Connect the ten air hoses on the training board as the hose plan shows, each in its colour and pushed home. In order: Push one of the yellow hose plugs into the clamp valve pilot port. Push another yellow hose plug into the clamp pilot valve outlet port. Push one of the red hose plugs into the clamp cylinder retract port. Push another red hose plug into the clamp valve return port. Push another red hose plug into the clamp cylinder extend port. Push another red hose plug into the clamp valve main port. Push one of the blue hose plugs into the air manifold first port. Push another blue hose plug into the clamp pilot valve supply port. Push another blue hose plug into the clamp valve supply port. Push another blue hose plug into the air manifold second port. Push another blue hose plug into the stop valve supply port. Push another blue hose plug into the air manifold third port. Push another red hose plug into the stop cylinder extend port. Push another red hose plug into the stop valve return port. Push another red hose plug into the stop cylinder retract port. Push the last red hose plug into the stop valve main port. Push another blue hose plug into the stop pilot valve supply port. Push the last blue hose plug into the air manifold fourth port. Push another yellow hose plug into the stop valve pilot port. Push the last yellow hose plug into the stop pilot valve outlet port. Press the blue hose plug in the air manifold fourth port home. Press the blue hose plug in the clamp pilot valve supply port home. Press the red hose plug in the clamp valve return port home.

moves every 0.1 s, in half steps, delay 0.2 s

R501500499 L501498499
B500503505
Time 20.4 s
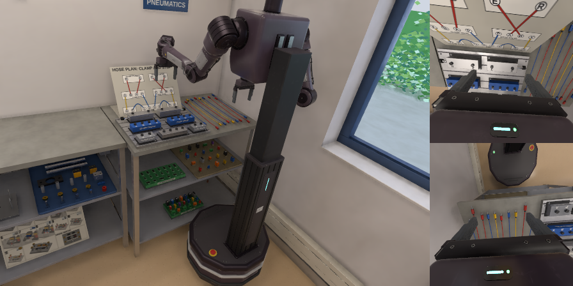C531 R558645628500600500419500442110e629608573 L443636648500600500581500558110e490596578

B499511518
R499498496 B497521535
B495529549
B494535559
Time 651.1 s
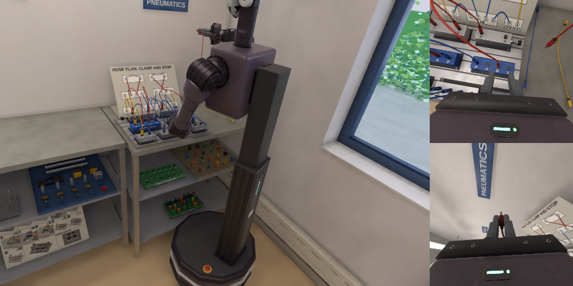C531 R484564670406501535512595529011e578630635 L486655614462582543575501566030e479643518

hold
hold
hold
hold
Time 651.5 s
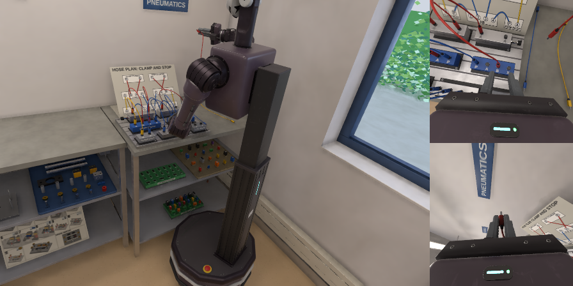C531 R484564670406501535512595529011e578630635 L486655614462582543575501566030e479643518

hold
hold
hold
hold
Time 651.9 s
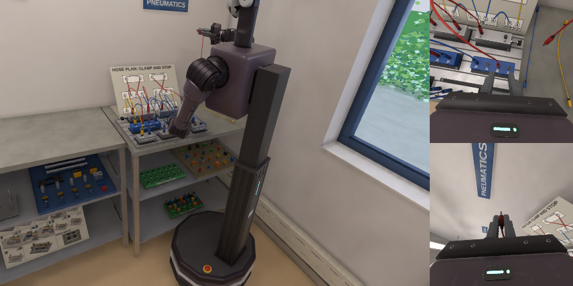C531 R484564670406501535512595529011e578630635 L486655614462582543575501566030e479643518

hold
hold
hold
hold
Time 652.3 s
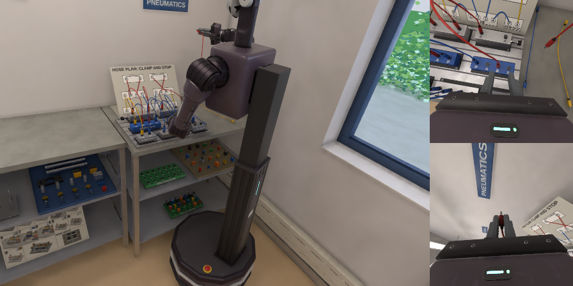C531 R484564670406501535512595529011e578630635 L486655614462582543575501566030e479643518

hold
hold
hold
hold
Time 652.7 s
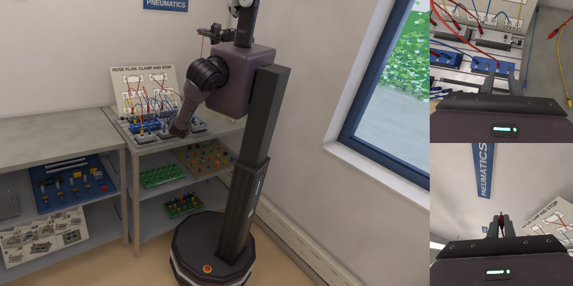C531 R484564670406501535512595529011e578630635 L486655614462582543575501566030e479643518

hold
hold
hold
hold
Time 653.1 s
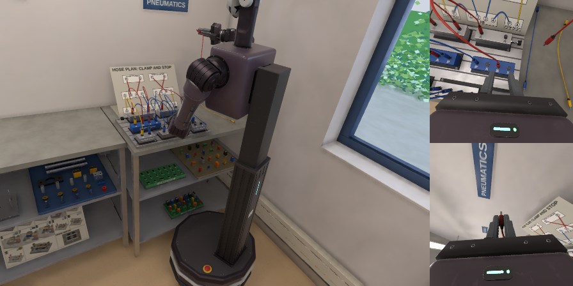C531 R484564670406501535512595529011e578630635 L486655614462582543575501566030e479643518

hold
hold
hold
hold
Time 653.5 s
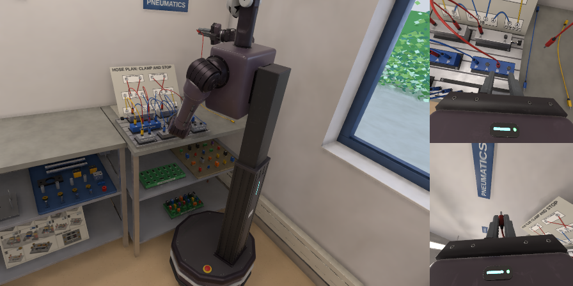C531 R484564670406501535512595529011e578630635 L486655614462582543575501566030e479643518

hold
hold
hold
hold
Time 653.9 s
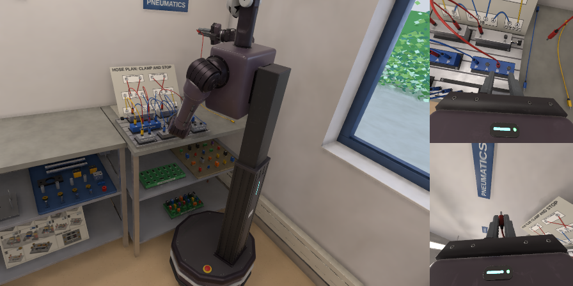C531 R484564670406501535512595529011e578630635 L486655614462582543575501566030e479643518

hold
hold
hold
hold
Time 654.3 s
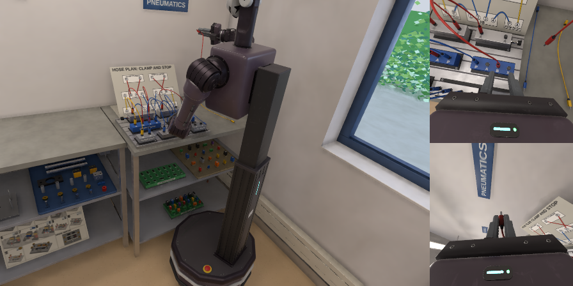C531 R484564670406501535512595529011e578630635 L486655614462582543575501566030e479643518

hold
hold
hold
hold
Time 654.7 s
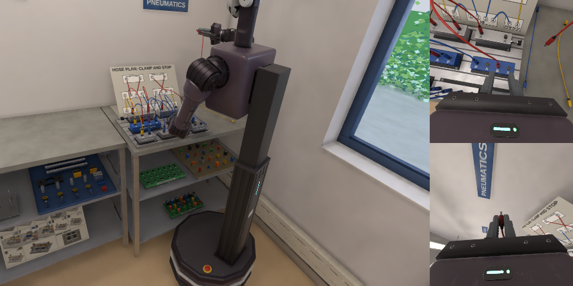C531 R484564670406501535512595529011e578630635 L486655614462582543575501566030e479643518

hold
hold
hold
hold
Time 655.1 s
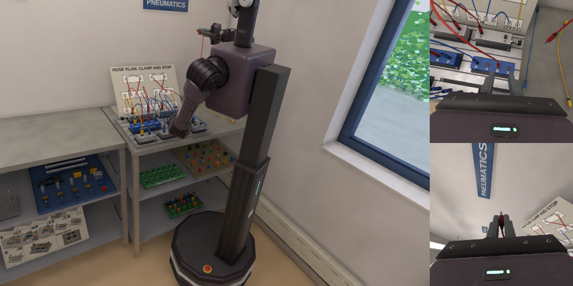C531 R484564670406501535512595529011e578630635 L486655614462582543575501566030e479643518

hold
hold
hold
hold
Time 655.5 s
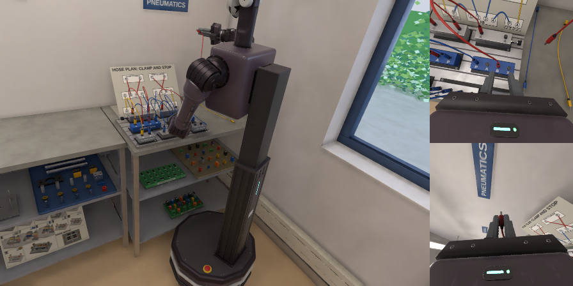C531 R484564670406501535512595529011e578630635 L486655614462582543575501566030e479643518

hold
hold
hold
hold
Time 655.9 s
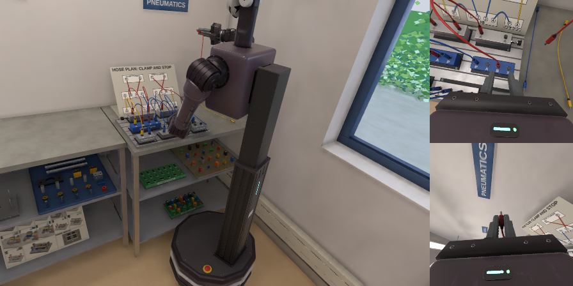C531 R484564670406501535512595529011e578630635 L486655614462582543575501566030e479643518

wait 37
L504500510500508500504
L509502524500514500500
L513502535500518500500
L517502542500522500500
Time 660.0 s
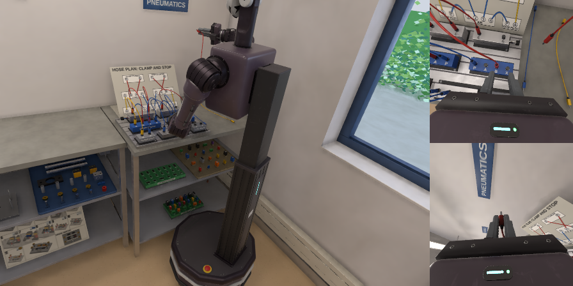C531 R484564670406501535512595529011e578630635 L487655616463582544577501563030e479643519

L519502548501524499500
L518502552501524499500
L517504555501524499500
L516504556501522499500
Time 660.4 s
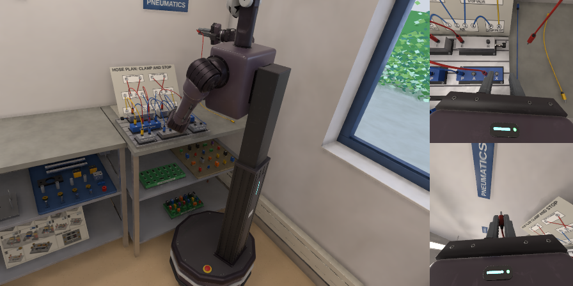C531 R484564670406501535512595529011e578630635 L490656626471582549587500550034e476640525

L513504553501522501500
L512504549501522501500
L508504541501518499500e482468533
L504502534501514499500
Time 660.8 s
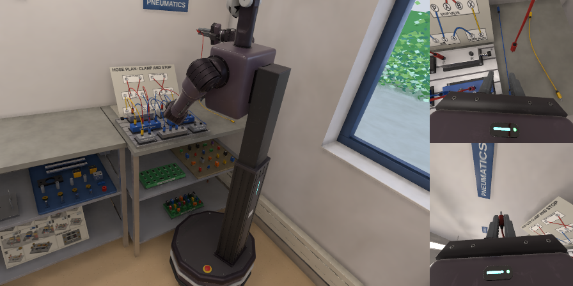C531 R484564670406501535512595529011e578630635 L493658639480582554594501534034e473633533

L501500518501508499500e481468523
L501498504e474464522
Le471462521
Le471460521
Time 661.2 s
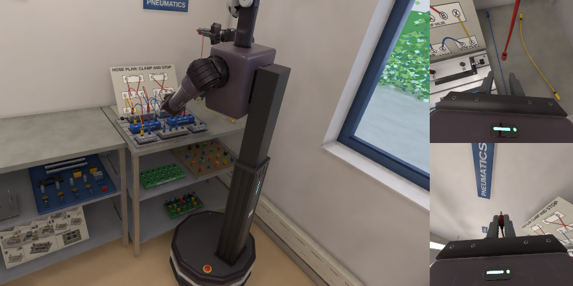C531 R484564670406501535512595529011e578629635 L494659646485582556597500526034e469627539

L500498497500500500494e474456522
L498498504e484460521
L496500517
L495500524500500500504
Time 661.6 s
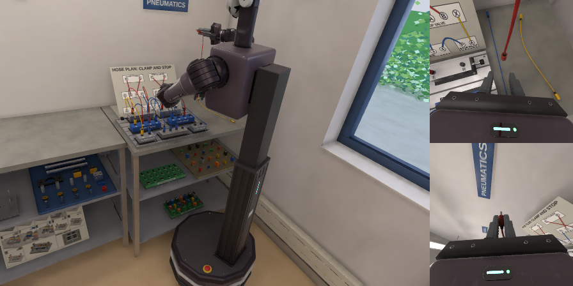C531 R484564670406501535512595529011e578630635 L494659646485582556597500526034e462618543

L495502524
L493500522
L492498521
L494498517
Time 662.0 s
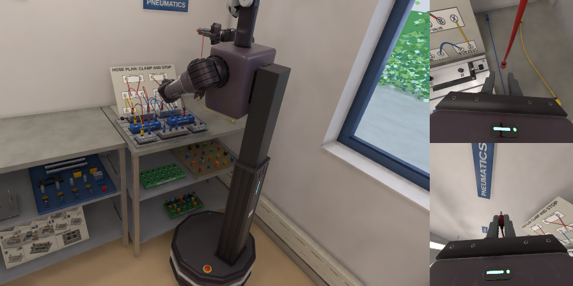C531 R484564670406501535512595529011e578630635 L493660652485582555597500526028e463614547

L497498511
L500498506
hold
hold
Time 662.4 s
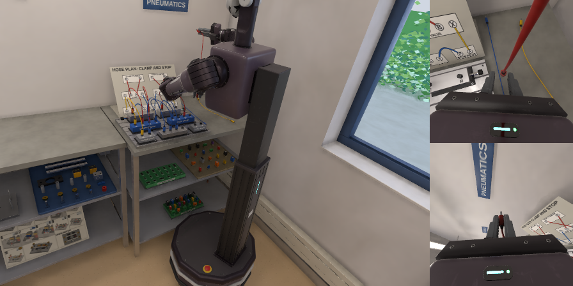C531 R484564670406501535512595529011e578629635 L492660656485582556597500526028e464612549

L500498497500500500472
hold
hold
hold
hold
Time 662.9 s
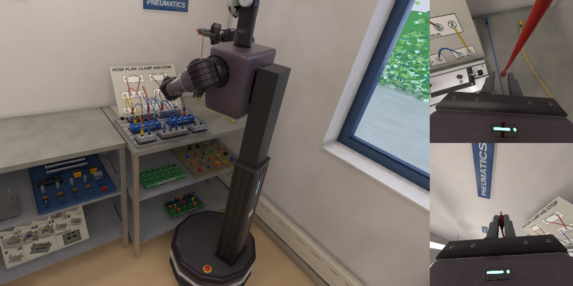C531 R484564670406501535512595529011e578629635 L492660656485582555597500526027e464612549

hold
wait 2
R499500493497500497500 L500494492501500499500
R498504489495498494500 L501488486503500497500
R495508486492498491500e515478519 L499484482506500497500
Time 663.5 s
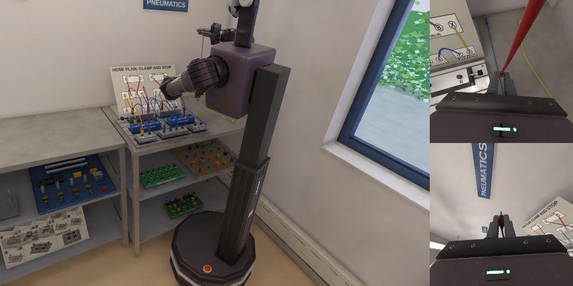C531 R484564670406501535512595529011e578629635 L492660656485582555597500526012e464612549

R491512484488498490500e524466527 L500480479506500497500
R487516480484496485500e534450534 L498478474506500495500
R483520478481496482500 L498474472507498493500
R473528479477498481500e531426542 L497472464509496495500
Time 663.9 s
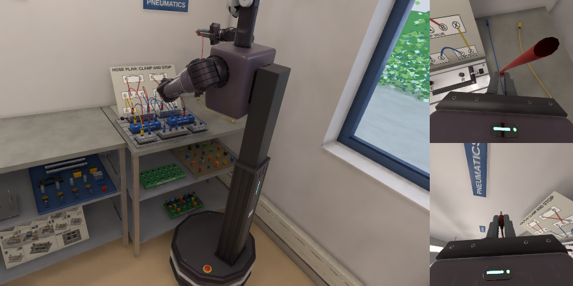C531 R482566668406509533517596523011e582624639 L491657653487580558597497526012e461614546

R463534480474500480500e536408543 L498474459510494496500
R457540485473500479500 L499476457511492498500
R454542491471502480500e493422536 L499478460508488500500
R446546495471504483500e462450532 L500484465506486500500
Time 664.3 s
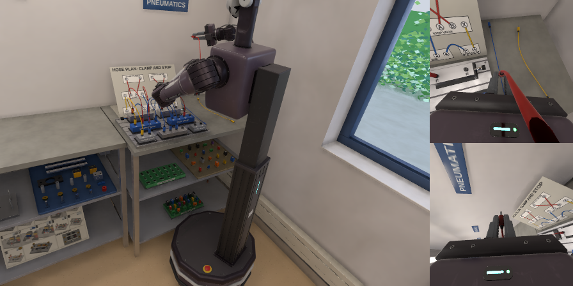C531 R476572665408528528531595506011e589608648 L491651646488577563596491528012e457618539

R438550497470506485500 L500490467506484503500
R434556499469510487500 L500498467504482504500
R429560497469512490500e423510514 L501502469503482506500
R432564497469512490500e435506508 L503506468501482507500
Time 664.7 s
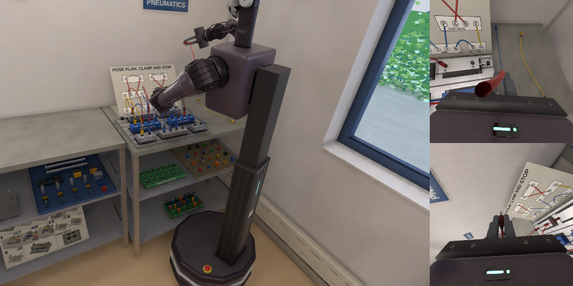C531 R464582664414546522543589484011e582595656 L491648638481573566592490537012e456622534

R441562500469514493500 L501510469498482507500
R448564499471514494500 L500514470498482507500
R456566497471516494500 L498518472498484507500
R468566494469516493500 L497518473497486506500
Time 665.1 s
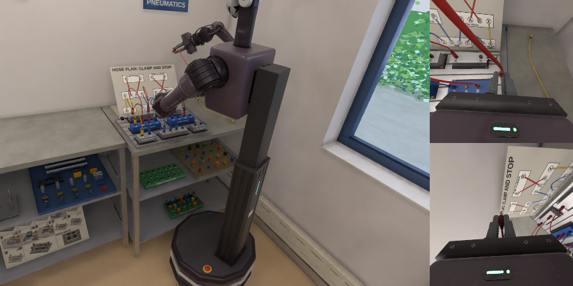C531 R449596666420557518546578459011e567598658 L491650632469571563587494549012e460627532

R478570491469516493500 L496516471496486504500
R488572487471518494500 L496514471494488503500
R494570484471518494500 L496516471494492503500
R504570480471518492500 L493514471493494501500
